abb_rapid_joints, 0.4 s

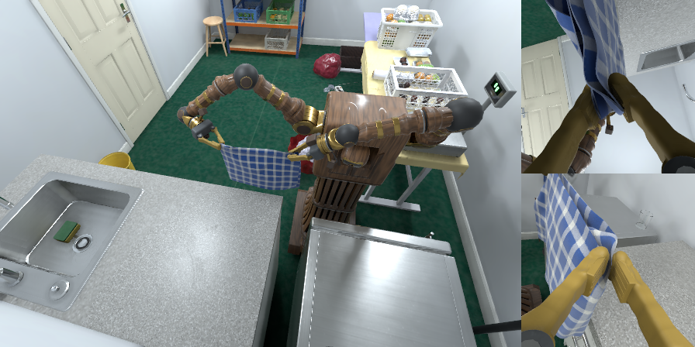R joints 171 42 -66 81 -130 115 -135, 284 -545 1134, 49 85 -18, 87 -50 0, 2. L joints 144 -4 73 98 160 19 161, 290 -260 1139, 0 -79 -62, 100 0 0, 4. Torso joints 331. Camera 876 -213 1796, -58 -17 -79, -23 97 -4
T_ROB_R: MoveAbsJ [170.7,42.5,-66.5,80.9,-129.7,114.6,-134.9], vmax, fine, tool0;
T_ROB_R: g_MoveTo 2.0;
T_ROB_L: MoveAbsJ [144.0,-4.1,72.6,98.3,159.5,18.7,160.8], vmax, fine, tool0;
T_ROB_L: g_MoveTo 3.6;
Set_torso [331.0];

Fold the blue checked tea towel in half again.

T_ROB_R: MoveAbsJ [170.2,43.2,-67.2,82.1,-128.4,113.8,-133.8], vmax, fine, tool0;
T_ROB_R: g_MoveTo 0.0;
T_ROB_L: MoveAbsJ [143.1,-4.1,71.9,99.5,159.1,16.6,160.4], vmax, fine, tool0;
T_ROB_L: g_MoveTo 4.9;
